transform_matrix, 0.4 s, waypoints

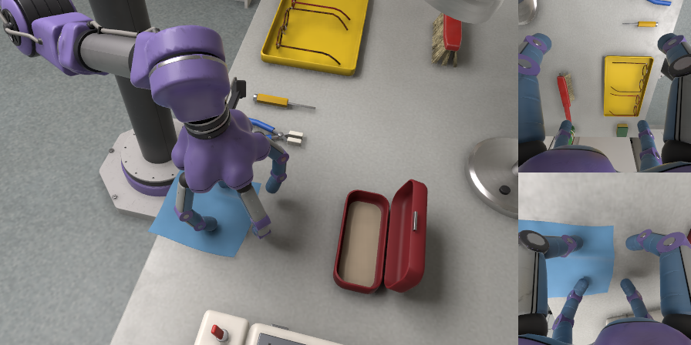R 721 -422 26, 18 6 -98, 89 -44 14, 93, tips 0 -58 178, 57 0 179, 0 55 178, -56 0 179. L 736 -40 298, 0 0 -100, -42 -91 0, 195, tips 0 110 179, 110 0 179, 0 -110 179, -110 0 179. Camera 952 -718 622, -33 49 -81, 83 55 0
right matrix: 0.423 0.887 0.183 0.721 0.896 -0.440 0.063 -0.422 0.137 0.137 -0.981 0.026; gripper: 0.093; thumb: 0.000 -0.058 0.178; index: 0.057 0.000 0.179; middle: 0.000 0.055 0.178; ring: -0.056 0.000 0.179
left matrix: 0.908 -0.420 0.000 0.736 -0.420 -0.908 0.000 -0.040 0.001 0.000 -1.000 0.298; gripper: 0.195; thumb: 0.000 0.110 0.179; index: 0.110 0.000 0.179; middle: 0.000 -0.110 0.179; ring: -0.110 0.000 0.179

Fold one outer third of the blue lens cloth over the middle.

right matrix: 0.377 0.907 0.190 0.717 0.915 -0.396 0.076 -0.421 0.144 0.145 -0.979 0.026; gripper: 0.095; thumb: 0.000 -0.059 0.179; index: 0.058 0.000 0.179; middle: 0.000 0.057 0.179; ring: -0.057 0.000 0.179
left matrix: 0.908 -0.420 0.000 0.736 -0.420 -0.908 0.000 -0.040 0.000 0.000 -1.000 0.298
